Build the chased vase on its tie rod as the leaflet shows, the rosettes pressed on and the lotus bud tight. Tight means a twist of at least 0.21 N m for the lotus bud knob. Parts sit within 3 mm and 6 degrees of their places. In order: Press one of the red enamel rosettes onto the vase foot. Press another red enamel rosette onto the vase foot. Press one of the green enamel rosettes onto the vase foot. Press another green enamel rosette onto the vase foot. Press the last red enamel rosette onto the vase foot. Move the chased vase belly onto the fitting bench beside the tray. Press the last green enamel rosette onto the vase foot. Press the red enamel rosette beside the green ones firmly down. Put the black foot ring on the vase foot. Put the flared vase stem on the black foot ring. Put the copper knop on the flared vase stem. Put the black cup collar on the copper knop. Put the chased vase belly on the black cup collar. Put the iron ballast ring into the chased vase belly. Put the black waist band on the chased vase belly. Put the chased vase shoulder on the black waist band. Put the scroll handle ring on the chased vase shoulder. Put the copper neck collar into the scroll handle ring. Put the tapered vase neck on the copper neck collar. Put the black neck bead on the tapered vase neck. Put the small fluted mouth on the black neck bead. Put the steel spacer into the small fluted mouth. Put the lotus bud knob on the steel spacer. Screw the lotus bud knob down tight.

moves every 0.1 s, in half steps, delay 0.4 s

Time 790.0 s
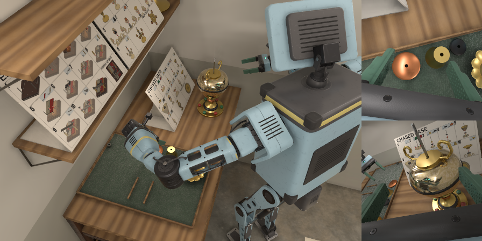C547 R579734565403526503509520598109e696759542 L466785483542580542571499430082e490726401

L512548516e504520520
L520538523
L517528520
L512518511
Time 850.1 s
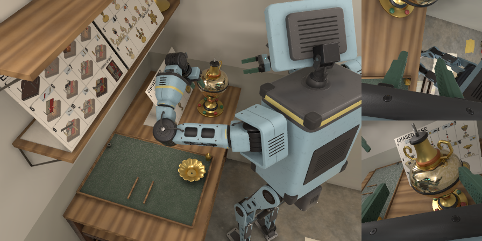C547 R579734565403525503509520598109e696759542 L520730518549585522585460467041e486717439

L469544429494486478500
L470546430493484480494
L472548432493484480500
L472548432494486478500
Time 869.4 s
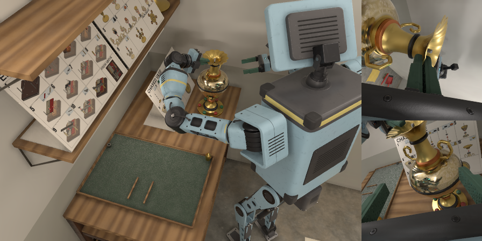C547 R579734565403526503509520598109e696759542 L534724564579538548534408517002e498725463

L500500500500500500508
hold
hold
hold
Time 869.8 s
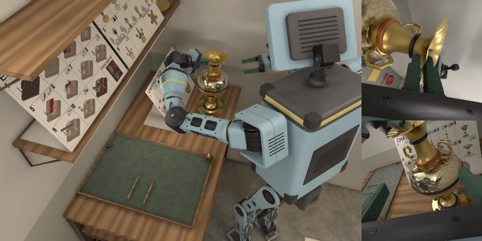C547 R579734565403525503509520598109e696759542 L534725563579539548535408518007e498724463

L500500500500500500509
hold
hold
hold
L496498498
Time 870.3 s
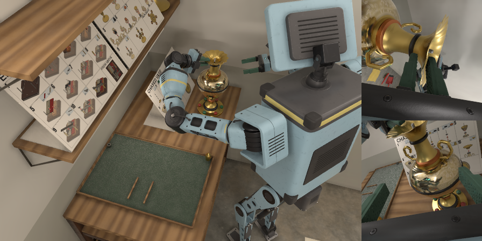C547 R579734565403525503509520598109e696759542 L534725563579539548535408518022e498724463

L488492492
L474486483
L461482471
L453484459500498503500
L450494443498494507500
L451506432495490512505
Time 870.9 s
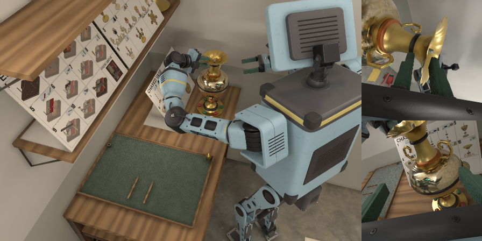C547 R579734565403525503509520598109e696759542 L532724562579539548535408518024e497724461

L450512424495488515500
L455514425495486518500e470484409
L458522425493482522500
L466520437494484521500
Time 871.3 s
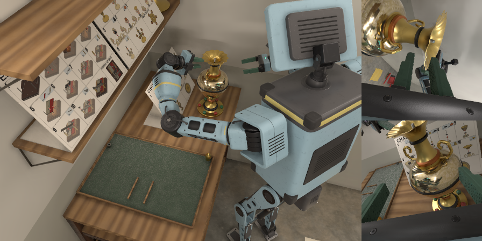C547 R579734565403525503509520598109e696759542 L522722552575543550538410520024e491723449

L481512466
hold
L500500503500500500504
hold
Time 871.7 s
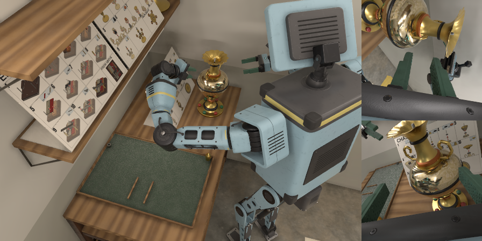C547 R579734565403525503509520598109e696759542 L512725536561555557548417529029e486719430

hold
L502500499500502500497
hold
hold
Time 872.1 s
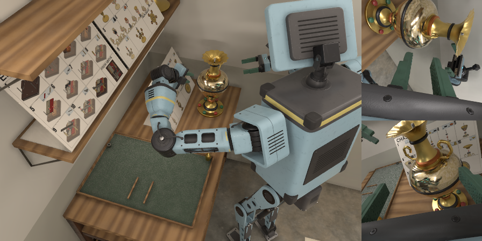C547 R579734565403526503509520598109e696759542 L511726534559557558549419531033e485719428

hold
hold
L481510472497490508504
L461522444493480519508
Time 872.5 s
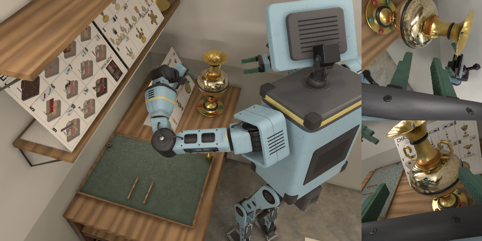C547 R579734565403525503509520598109e696759542 L511726533559557557550419530030e485719429

L452528433494478524500
L454530439494480524500
L454532447491482524500
L449534451491480524500
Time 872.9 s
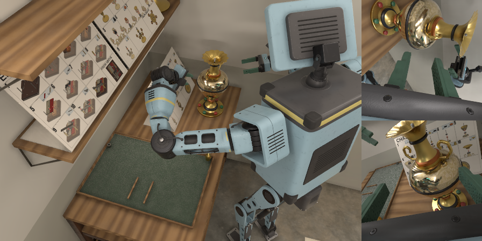C547 R579734565403525503509520598109e696759542 L507729528550562560553423536038e485717421

L448538453493480525500
L446538454493480525500
L443542454493480525500
L440544457494480524500
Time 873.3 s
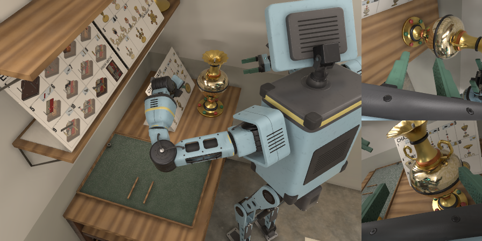C547 R579734565403525503509520598109e696759542 L497736515529573562559435548038e485712406

L440544459493480522500
L440542465491480524500
L440544468493482525500
L437548468493480525500
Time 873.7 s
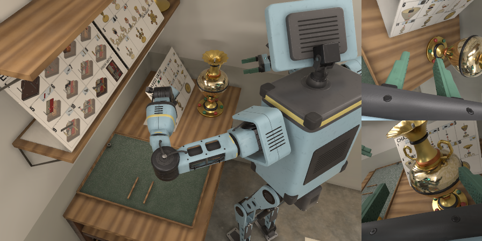C547 R579734565403525503509520598109e696759542 L484745505506579561562449560038e488707395

L435546472493480525500
L435548475491480524500
L435548480493480522500
L434546483494482521500
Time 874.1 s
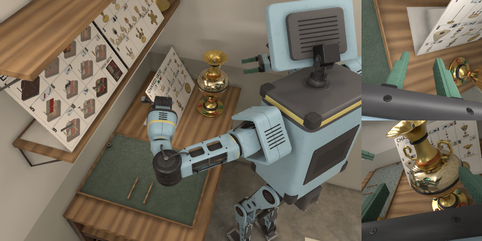C547 R579734565403525503509520598109e696759542 L471754498482581556560464572038e489705391

L430546484494484521500
L424546487494484521500
L423550488495484518500e496524525
L421550489495486518500
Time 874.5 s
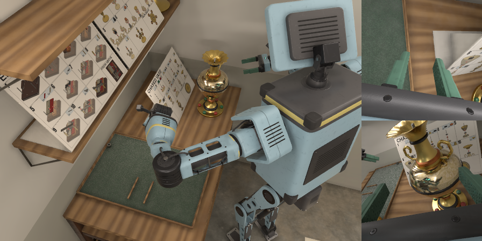C547 R579734565403526503509520598109e696759542 L458764494464580548555476580038e489707391

L420548493496486520500
L421556495495484518500
L421552498495484518500
L425552499495486518500
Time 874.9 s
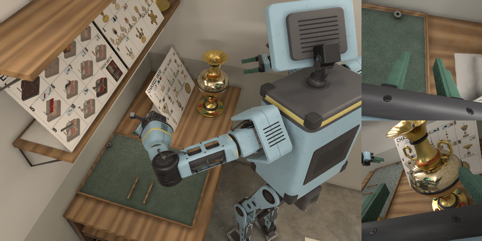C547 R579734565403525503509520598109e696759542 L439775490445574539547488588038e488714397

L433558503496490514500
L441560509498492507500
L451556514500496503500
L461550516
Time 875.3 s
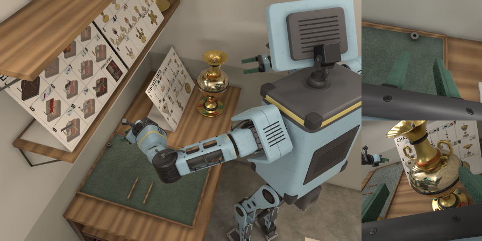C547 R579734565403526503509520598109e696759542 L424785490434569530539497592038e488721404

L472538514
L484524512
L492510507
hold
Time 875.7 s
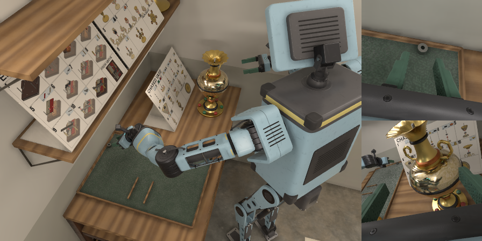C547 R579734565403526503509520598109e696759542 L411799492429566526535500594038e490733418

L500500500
hold
hold
L498502501
